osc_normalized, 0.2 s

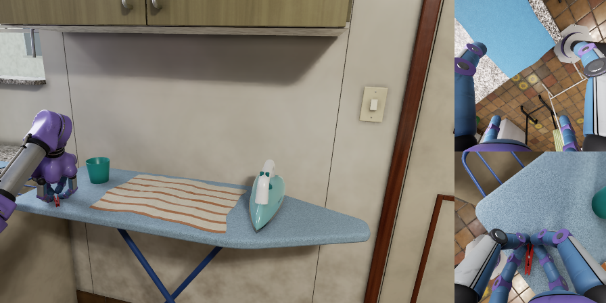R 576 -149 901, 31 31 -90, 5 -95 -31, 12, tips 0 -14 176, 14 0 175, 4 18 178, -19 -3 178. L 444 406 1199, 0 0 -100, 0 -100 0, 195, tips 0 110 179, 110 0 179, 0 -110 179, -110 0 179. Camera -268 -806 1345, 95 11 -30, 13 -99 3

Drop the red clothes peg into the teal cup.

[0.005, -0.002, 0.062, 0.017, 0.010, 0.000, 1.00, 0.000, 0.000, 0.000, 0.000, 0.000, 0.000, 0.000, 0.000, 0.000, 0.000, 0.000, 0.000, 0.000, 0.000, 0.000, 0.000, 0.000, 0.000, -1.00, 0.000, 0.000, 0.000, 0.000, 0.000, 0.000, 0.000, 0.000, 0.000, 0.000, 0.000, 0.000]
